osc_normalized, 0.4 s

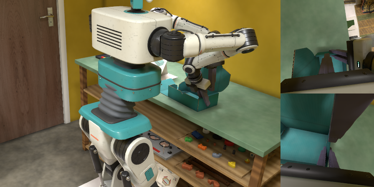R 455 -123 35, 51 -8 -86, -3 -100 7, 11. L 481 -125 110, 0 -10 -99, -100 3 0, 0. Base. Camera -787 -1018 722, 61 69 -40, 76 -65 4

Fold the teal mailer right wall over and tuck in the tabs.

[0.000, 0.000, 0.000, 0.000, 0.000, 0.000, 1.00, 0.007, 0.004, -0.002, 0.000, 0.000, 0.000, 1.00, 0.000, 0.000, 0.000]
